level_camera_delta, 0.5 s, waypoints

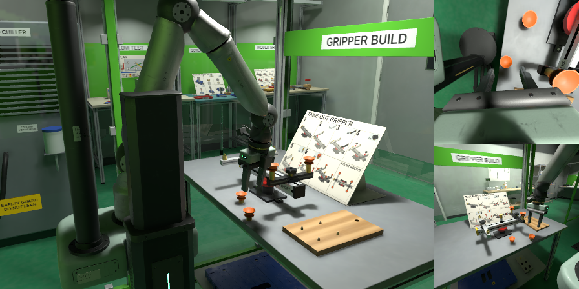R 105 393 985, -12 98 13, 76 0 65, 56. Base. Camera 518, 0 26 97, 100 1 0

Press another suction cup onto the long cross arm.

R498549499500499499500 B500500500
